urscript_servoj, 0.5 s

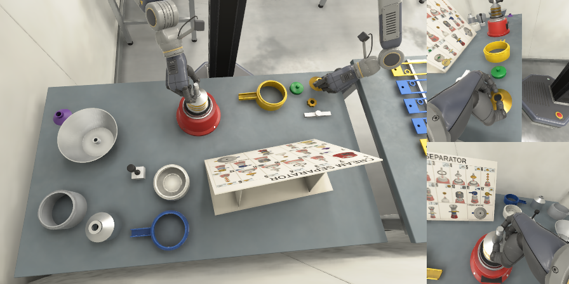R joints 94 40 -125 105 13 -38 68, 439 -160 159, 14 45 -88, 97 -26 2, 11, tips 16 28 107, 18 63 108, 6 45 63, -10 43 56, -22 42 51. L joints 72 45 -100 38 106 -76 -91, 323 333 14, -40 -23 -88, -51 86 0, 11, tips 18 -28 107, 18 -63 108, 6 -43 67, -9 -40 59, -21 -39 54. Torso joints 744. Base. Camera 821 -152 791, -33 5 -94, 8 100 2
servoj([1.6388, 0.6943, -2.1787, 1.8378, 0.2225, -0.6624, 1.1819]) # right
rq_move(225) # right
set_thumb([0.016, 0.028, 0.107]) # right
set_index([0.018, 0.063, 0.108]) # right
set_middle([0.006, 0.045, 0.063]) # right
set_ring([-0.010, 0.043, 0.056]) # right
set_little([-0.022, 0.042, 0.051]) # right
servoj([1.2501, 0.7845, -1.7386, 0.6609, 1.8585, -1.3230, -1.5853]) # left
rq_move(227) # left
set_thumb([0.018, -0.028, 0.107]) # left
set_index([0.018, -0.063, 0.108]) # left
set_middle([0.006, -0.043, 0.067]) # left
set_ring([-0.009, -0.040, 0.059]) # left
set_little([-0.021, -0.039, 0.054]) # left
set_torso([0.744])
set_base([0.000, 0.000, 0.0000])

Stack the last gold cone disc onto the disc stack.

servoj([1.6435, 0.6983, -2.1816, 1.8415, 0.2238, -0.6606, 1.1820]) # right
rq_move(229) # right
set_thumb([0.017, 0.028, 0.107]) # right
set_index([0.018, 0.062, 0.108]) # right
set_ring([-0.010, 0.043, 0.055]) # right
set_little([-0.021, 0.042, 0.051]) # right
servoj([1.3210, 0.8065, -1.7627, 0.7952, 1.8261, -1.3264, -1.4977]) # left
rq_move(255) # left
set_thumb([0.017, -0.030, 0.105]) # left
set_index([0.019, -0.058, 0.106]) # left
set_middle([0.006, -0.044, 0.063]) # left
set_ring([-0.010, -0.042, 0.056]) # left
set_little([-0.021, -0.040, 0.052]) # left
set_base([0.000, 0.000, -0.0001])
